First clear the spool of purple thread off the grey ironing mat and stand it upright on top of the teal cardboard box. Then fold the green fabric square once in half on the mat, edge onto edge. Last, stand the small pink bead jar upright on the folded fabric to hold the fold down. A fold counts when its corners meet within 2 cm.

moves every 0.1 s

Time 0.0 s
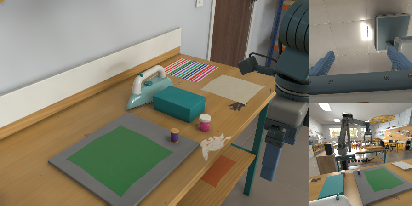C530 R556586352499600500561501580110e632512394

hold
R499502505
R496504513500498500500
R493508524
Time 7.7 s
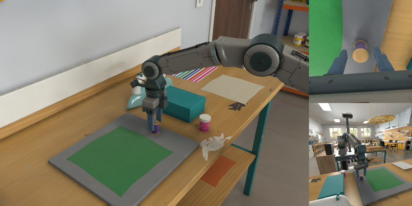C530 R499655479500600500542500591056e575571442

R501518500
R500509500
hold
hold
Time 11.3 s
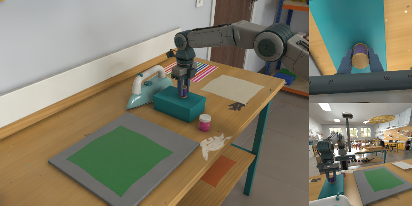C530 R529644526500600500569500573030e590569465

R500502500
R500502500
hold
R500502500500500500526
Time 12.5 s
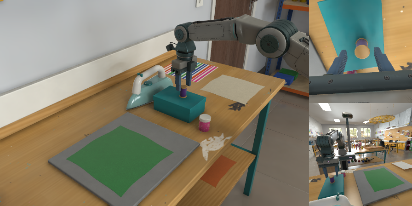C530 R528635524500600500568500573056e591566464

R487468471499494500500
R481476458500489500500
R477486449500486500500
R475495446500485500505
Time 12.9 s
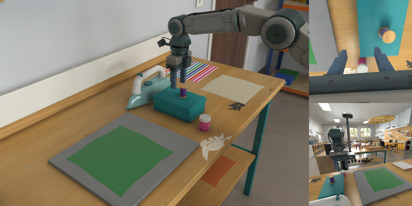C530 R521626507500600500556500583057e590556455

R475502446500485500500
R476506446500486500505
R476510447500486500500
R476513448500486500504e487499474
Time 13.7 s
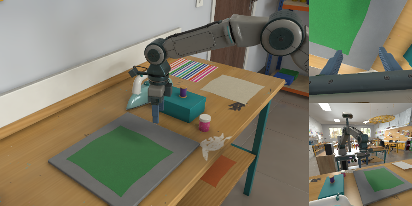C530 R501636463500600500518500598079e581553434

R476517448500485500500
R476518449500485500500
R476522452500486500500
R476527457500486500500
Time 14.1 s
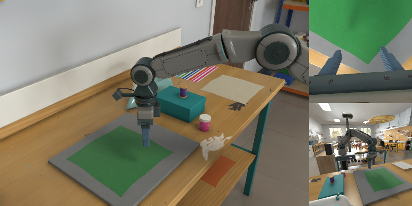C530 R491644443500600500498500600079e575559426

R478533471499489500500
R482536487499493500500
R488534498500497500500
R493528501
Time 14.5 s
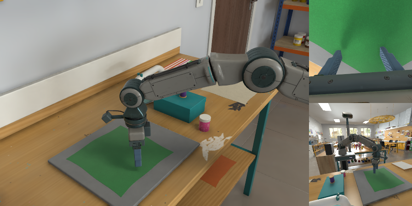C530 R485658437501600500488500599079e568574423

R497519501
R499512501500500501500
hold
R500503500
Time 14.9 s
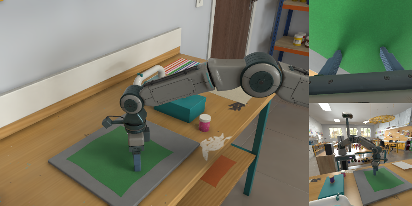C530 R484661438500600500488500599079e567577423

hold
hold
R503503497
R507503494
R513503490
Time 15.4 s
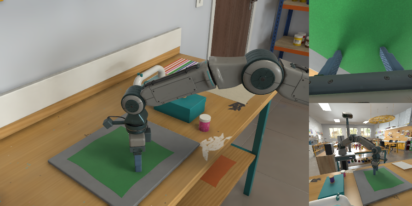C530 R486661436499600500489500599079e568575423

R517503488
R520503485
R521503484
R521503485
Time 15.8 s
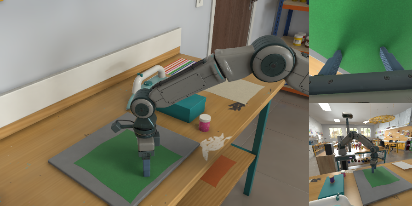C530 R493661431499600500488500599079e571565420

R519503486
R516502489
R513502491
R508499495
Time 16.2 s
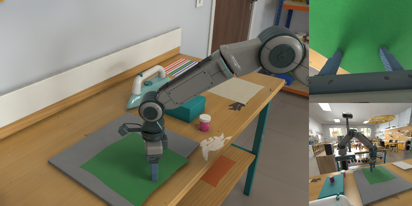C530 R498661427499600500488500599079e574559418

R504495498501499499490
R500491501505495502491
R500487502509491505483
R502485502511488506500
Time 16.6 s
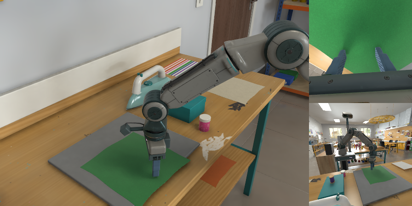C530 R499658427495600508480491598060e576555415

R505483503511487506490
R511485504512488506500
R518487504512488507490
R525492503512488507500
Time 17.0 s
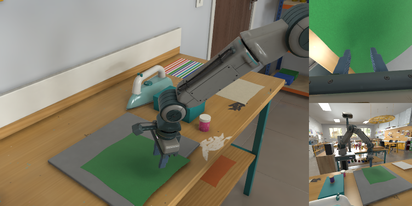C530 R504652428483596522465473590040e582544408

R529495504512488506490
R531498504512488506500
R530498504512488506500
R530499504512488506500
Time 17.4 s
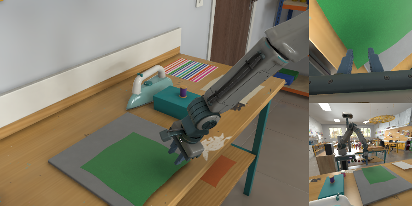C530 R516651430469589534454455577030e591535397

R529500504512488506500
R525506503512488506500
R519512503512488506500
R510515503512488506500
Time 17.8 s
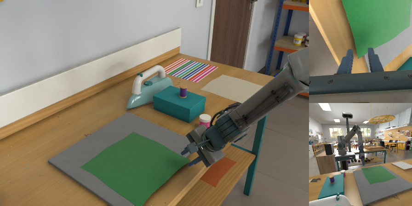C530 R525655431456580541446440559030e595539373

R502514503511489506500
R498512503510490506500
R498510502508493504500
R499508501504496502500
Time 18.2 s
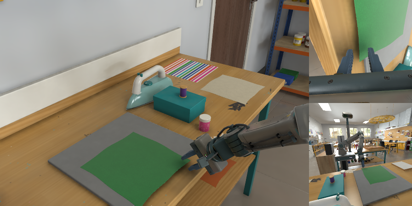C530 R525659432445571544444430544030e593559351

R499506501
R500504501500500501500
hold
hold
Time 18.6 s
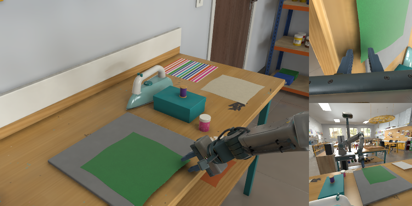C530 R525661432444571544445429544030e592563349

hold
R495501504
R489501506
R486502509
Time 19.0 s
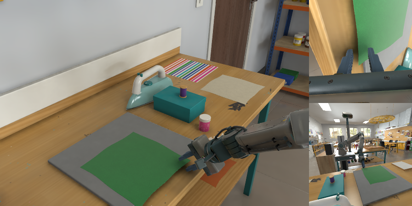C530 R522661433444571544445429544030e591562351

R488502510
R490501509
R493500506501500500490
R496498503
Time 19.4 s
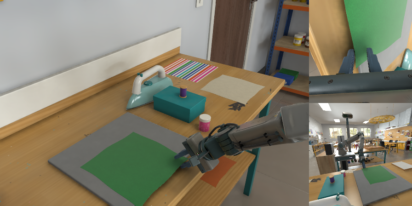C530 R519661436445571544444429544020e589562354

R499495501500500500475
R501493500
R502495499
R500495500
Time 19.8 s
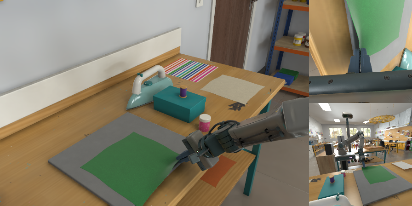C530 R519658436445571544444430544002e589560355

R500496500499500499500
R501498501495501494500
R501498500491501489500
R499496501490500488500
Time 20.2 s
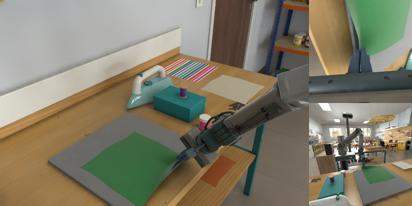C530 R519657436453579539438439550002e589549368

R498495501491500489500
R498495500491500490500
R498494501491500490500e509478586
R498494502490500490500
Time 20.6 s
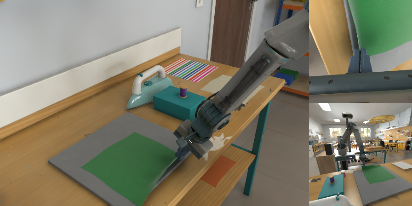C530 R518655437465589530431454556002e591534402

R498495500489501488500
R498496500488501487500
R499496501487501486500
R499497500487501486500
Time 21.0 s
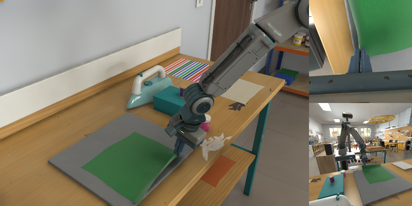C530 R518653437482597515425476562002e593535426

R498497500487501486500
R498498500487500485500
R498498501487500485500
R498498501487501486500
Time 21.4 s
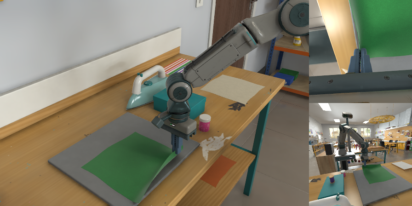C530 R517651438503600498424503565002e590544438

R498498501490501489500
R499499501494501494500
R500500500498500498500
hold
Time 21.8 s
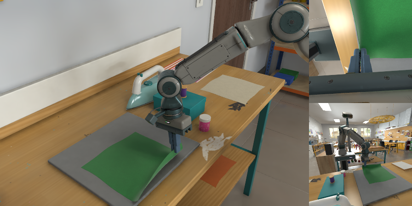C530 R517651438510599491425514564002e587550442

hold
hold
hold
R495498504505501505500
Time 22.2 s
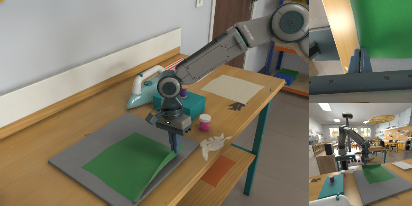C530 R516651438510599491425513565002e587550442

R488496509510502510500
R481493513509503508500
R475492517504503504500
R471490522500502501500
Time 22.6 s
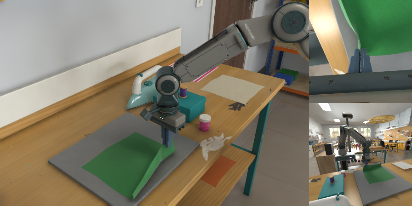C530 R508648444501600500427500568002e586548439

R472487524498501502500
R472490524498501503500
R472496525498501503500
R471500524498500502500
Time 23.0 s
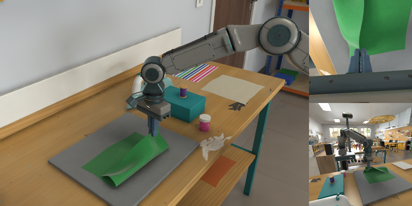C530 R496645454498600497427500569002e581558443

R472500524499498502500
R473503523500497502500
R473507522501496503500
R477513519503497505500
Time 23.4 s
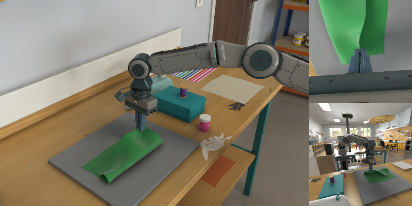C530 R485647463495600497424498565002e574576443

R482517515505498507500
R488515511505498507500
R491512508504498505500
R495511505504499501500
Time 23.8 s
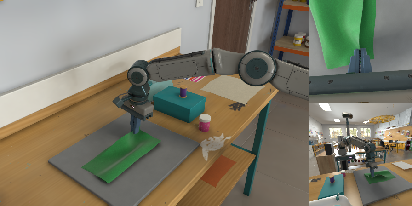C530 R480653467487599502423489563002e572581443

R498511502505499498500
R500508500
hold
hold
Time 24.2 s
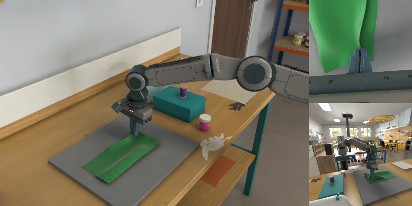C530 R480655467490599506423488562002e571584442

hold
hold
R501500502
R502499504501500501520
R498499507503500502500
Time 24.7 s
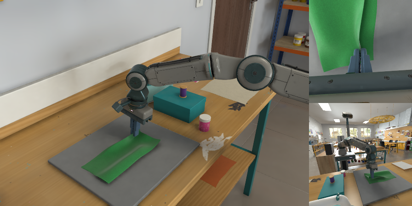C530 R481655468489599507423487562005e571583442

R493498508505499503525
R488499509506499505500
R486499511506500507505
R486496512506500508500
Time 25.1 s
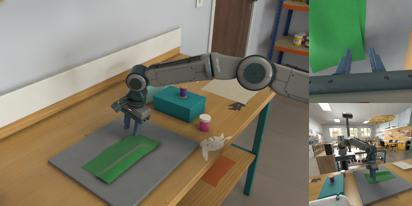C530 R477655472483598514423478560035e571583441

R486492512506500507500
R493488507504500505500
R501486501
R509482497499504501500
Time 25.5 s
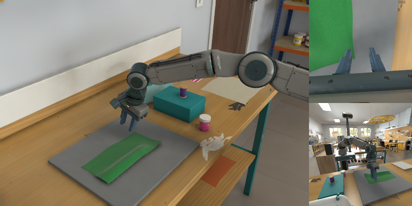C530 R474651474476595519425469559035e572580441

R513478496498509501500
R519475497497514501500
R525474499496516502507
R529477501496518502500
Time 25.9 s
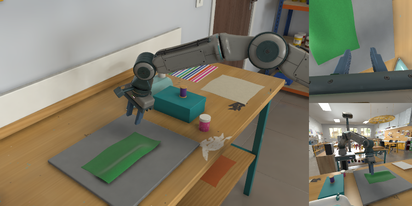C530 R481641473477595519437470572042e577565442

R532481502495518502505
R534485504495518501500
R536488506495518501505
R537491507496518501500
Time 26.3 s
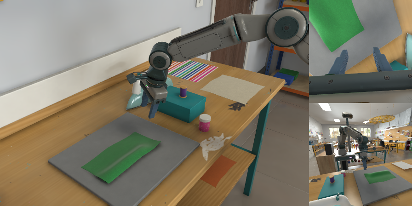C530 R494635475479596519459474587052e587550442

R537494507496517502506
R537495508496517502500
R537496509495518501505e523479503
R537496508495518501500
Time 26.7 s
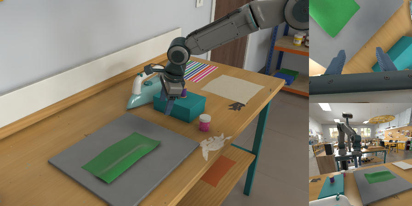C530 R509632478481597518482479596063e596539442

R536496508496518501505
R537496508496518502500
R537497508496518502506
R537497509495517502500
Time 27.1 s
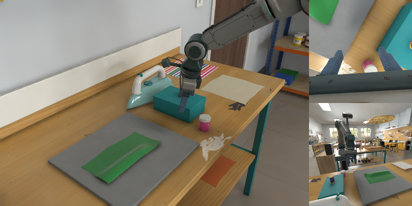C530 R524631482483597517508484598074e605531441

R536497509495517501505
R536500508495518501500
R536503508496518501500
R535507509496518502500
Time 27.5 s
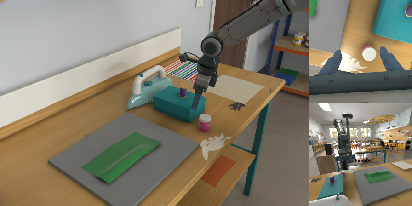C530 R539631485484598515533491594079e613526440

R532511509496518502500
R524516508495518502500
R515519506496517501500
R506518503497512501500
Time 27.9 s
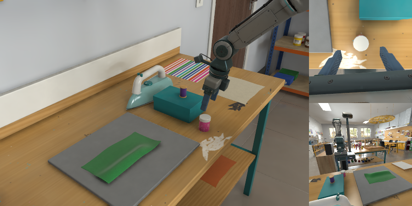C530 R549637489485598512556498583079e615525442

R502514501498507501500
R500507501
R500502501500501500500
hold
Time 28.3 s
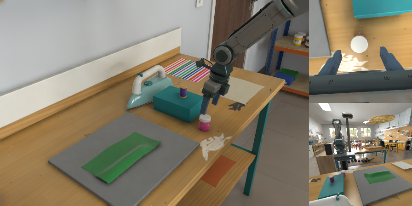C530 R550641489485598512561500579079e614527443

hold
R499509500
R497519500
R495529501
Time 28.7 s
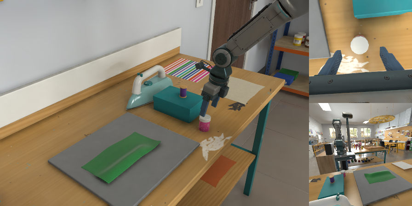C530 R549644489485598512561500579079e612528444

R495532503500500500495
R496531504
R496527503500500500496
R497520502
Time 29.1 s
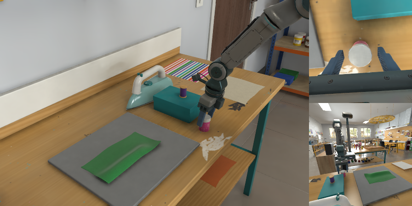C530 R547657490485598511561500579070e605535449

R498514501
R499506501
hold
hold
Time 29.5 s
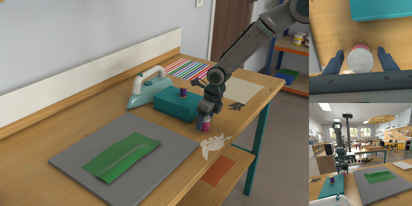C530 R547660491485598512561500579070e604538450

R500500500500500500460
R500500500500500500460
R500500500500500500460
R500500500500500500490
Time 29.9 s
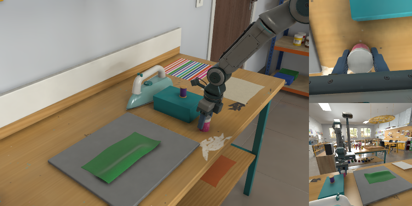C530 R547660491485598512561500579043e604538450

R500497500500500500490
R500491500500500500490
R500484500
R501478500
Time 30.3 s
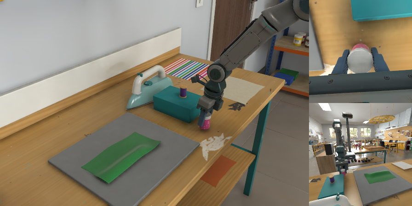C530 R547656491485598512561500579043e605536449

R500475500
R500477500
R500483501
hold
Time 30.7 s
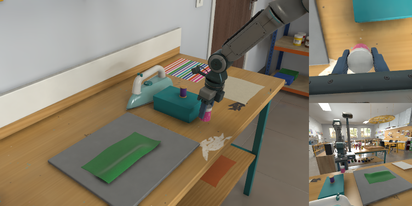C530 R547648491485598512561500579043e608532446

R500498500
hold
hold
R490497495500497500500
